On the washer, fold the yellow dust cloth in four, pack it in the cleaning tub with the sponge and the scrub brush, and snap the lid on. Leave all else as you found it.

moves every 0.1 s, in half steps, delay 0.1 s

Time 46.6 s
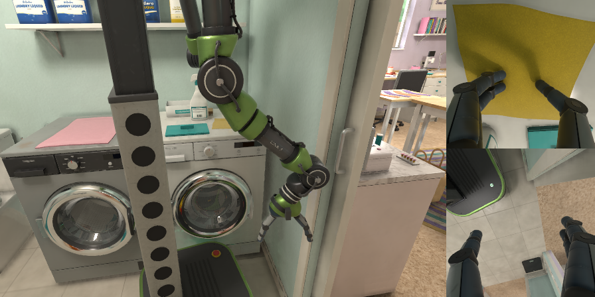C524 R546641390508600499600492498126t500425646i512574647m488574647e500523392 L510606581500600500496500400048t500533645i512468647m488468647e478517527

hold
L499508498
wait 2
Lt500496500i500504500m500504500
Lt500495500i500505500m500505500
hold
Lt500495500i500505500m500505500
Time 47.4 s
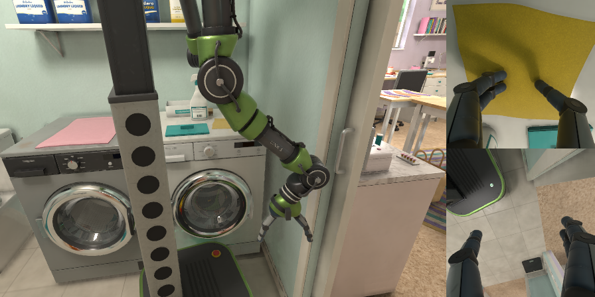C524 R546641390508600500600492498126t500425646i512574647m488574647e500523392 L510606581500600500496500400042t500530645i512471646m488471646e478517527

Lt500495500i500505500m500505500
Lt500495500m500505500
Lt500495500i500505500m500505500
Lt500495500i500504500m500504500
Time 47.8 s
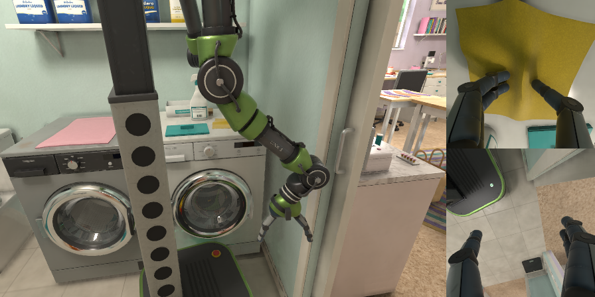C524 R546641390508600500600492498126t500425646i512574647m488574647e500523392 L510606581500600500496500400033t500525645i512476646m488476646e478517527

Lt500495500i500504500m500504500
Lt500495500i500504500m500504500
Lt500495500i500504500m500504500
Lt500496500i500504500m500504500
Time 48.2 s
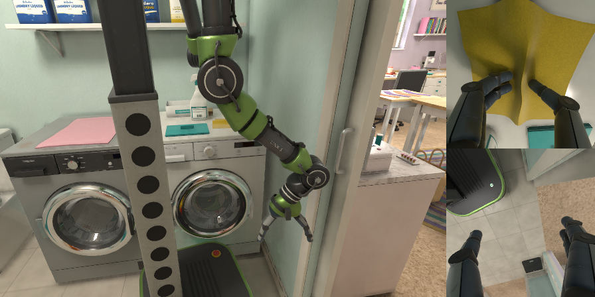C524 R546641390508600500600492498126t500425646i512574647m488574647e500523392 L510606581500600499496499400023t500520645i512480646m488480646e478517527

Lt500496500i500504500m500504500
Lt500496500i500504500m500504500
Lt500496500i500504500m500504500
Lt500496500i500504500m500504500
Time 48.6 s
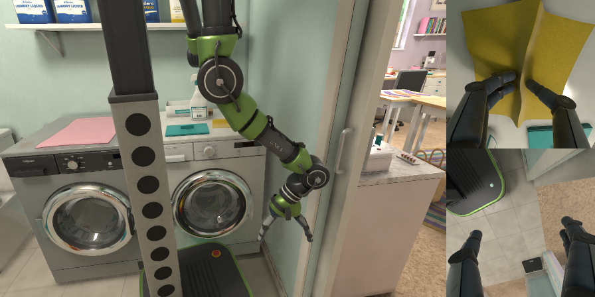C524 R546641390508600500600492498126t500425646i512574647m488574647e500523392 L510606581500600499496499400014t500515645i512485646m488484646e478517527

Lt500496501i500504501m500504501
Lt500496501i500504501m500504501
Lt500496500i500504500m500504500
Lt500495500i500505500m500505500
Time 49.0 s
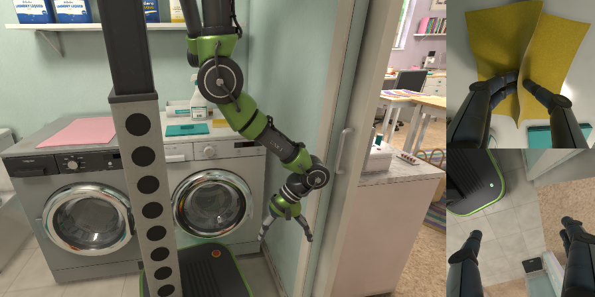C524 R546641390508600500600492498126t500425646i512574647m488574647e500523392 L510606581500600499496499400005t500510646i512489647m488489647e478517527

Lt500495500i500505500m500505500
Lt500495500i500505500m500505500
Lt500500499i500506500m500506500
Li500507499m500507499
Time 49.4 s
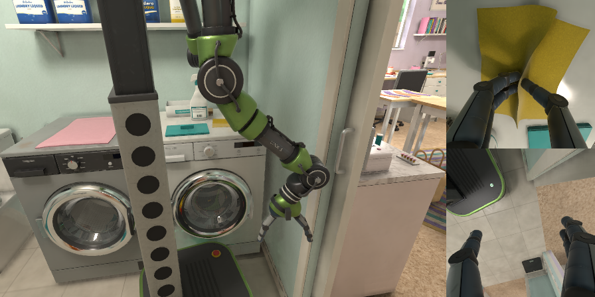C524 R546641390508600500600492498126t500425646i512574647m488574647e500523392 L510606581500600499496499400000t500508646i512492648m488491648e478517527

Lt500500499i500508499m500503499
Lt500493498i500503498m500503498
Lt500489496i500505497m500505497
Lt500487495i500506496m500507496
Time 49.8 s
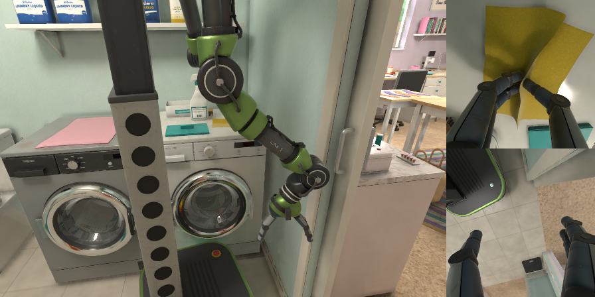C524 R546641390508600500600492498126t500425646i512574647m488574647e500523392 L510606581500600500496500400000t500510646i512495647m488494647e478517527

hold
Lm500507497
hold
Lt500487494i500510496m500509496
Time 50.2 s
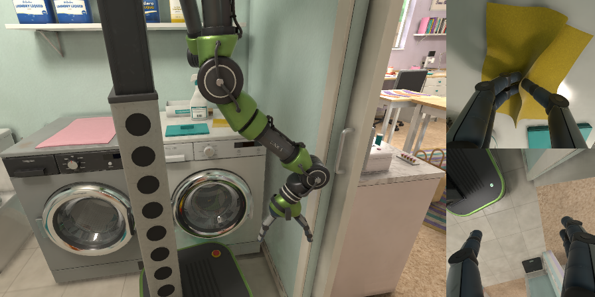C524 R546641390508600500600492498126t500425646i512574647m488574647e500523392 L510606581500600499496499400000t500508646i512494647m488494647e478517527

L500506500t500485493i500511495m500511495
hold
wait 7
L499504498503500500500t500486494m500510496
L499500498t500487495i500510496m500509496
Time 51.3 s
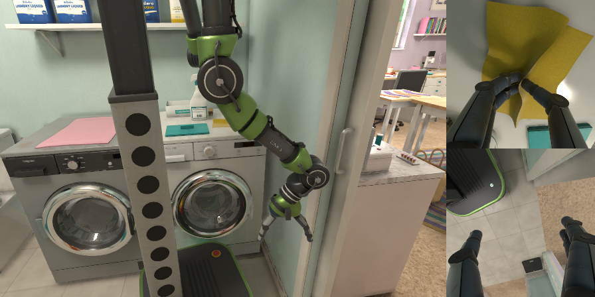C524 R546641390508600500600492498126t500425646i512574647m488574647e500523392 L511606581500600499496499400000t500508645i512494647m488494647e478517527

L499494498506500500500t500488495i500509496
L499488498507500499500t500489496m500508497
L499484498510500499500i500508497
L499482498510500499500t500490496m500507497
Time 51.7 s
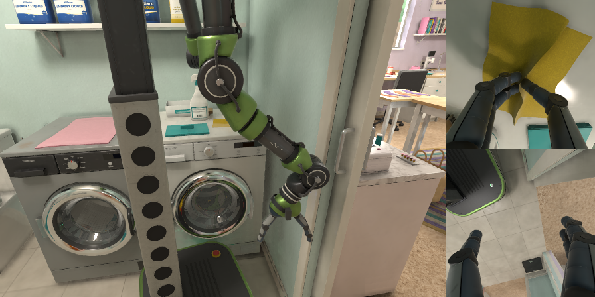C524 R546641390508600499600492498126t500425646i512574647m488574647e500523392 L510604581500600504496504400000t500507646i512493647m488493647e477518524

L497480500510500499500
L497480500510500499500
L498480501510500499500t500491496
L499480498510500499500
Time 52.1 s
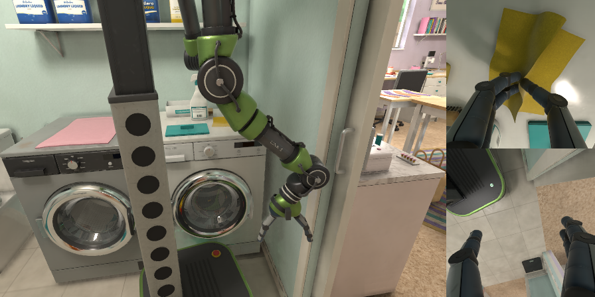C524 R546641390508600499600492498126t500425646i512574647m488574647e500523392 L510601581500600508496508400000t500507646i512493647m488493647e475519519

L499480498511500501500
L499482498511500501500i500508497
L499486498510500499500
L500490500
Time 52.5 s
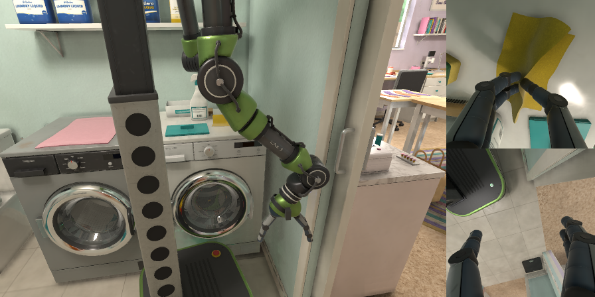C524 R546641390508600499600492498126t500425646i512574647m488574647e500523392 L510597581500599514496514401000t500507646i512493647m488493647e474520515

hold
hold
hold
hold
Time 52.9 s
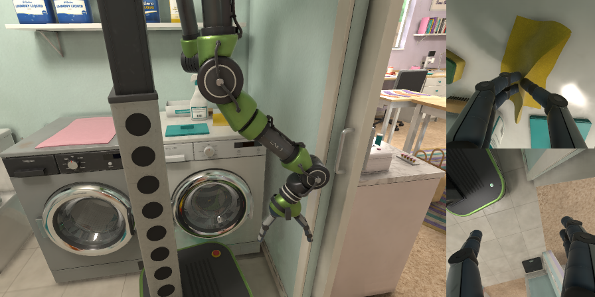C524 R546641390508600499600492498126t500425646i512574647m488574647e500523392 L510597581501599515496515401000t500507646i512493647m488493647e473521514

hold
L500500500503500500500
L498496501
L500490503506500500500
L498484504507500499500
L500480506510500499500
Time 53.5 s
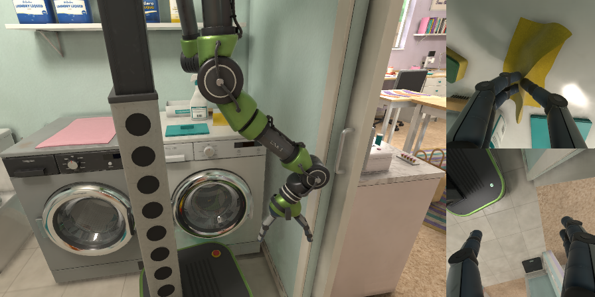C524 R546641390508600499600492498126t500425646i512574647m488574647e500523392 L510595582501598518496518402000t500507646i512493647m488493647e473521513

L500480506511500501500
L500480506513500499500
L498480507513500499500
L498478507513500499500
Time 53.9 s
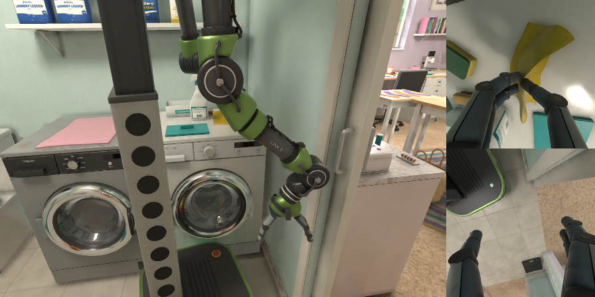C524 R546641390508600499600492498126t500425646i512574647m488574647e500523392 L510591583501597524496524403000t500507646i512493647m488493647e472522511

L498478507510500499500
L500478506510500499500
L500480506510500499500
L500484506510500499500
